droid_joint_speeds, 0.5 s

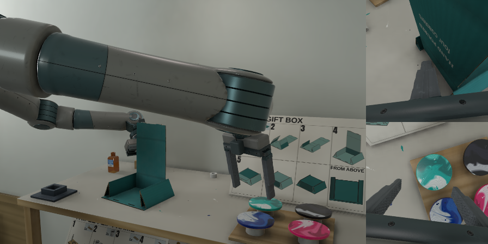R joints 72 48 -80 91 -112 77 -132, 703 -338 94, 24 -1 -97, -7 -100 0, 112. L joints 59 27 -67 67 105 -71 104, 666 57 42, -16 -69 -71, -97 22 0, 0. Torso joints 748. Base. Camera -81 -884 421, 68 72 -15, 73 -69 -1

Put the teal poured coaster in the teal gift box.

[0.03, -0.20, 0.03, -0.30, -0.11, 0.21, 0.79, 0.12, 0.00, 0.00, 0.00, 0.00, 0.00, 0.00, 0.00, 1.00, 0.000, 0.000, 0.000, 0.000]
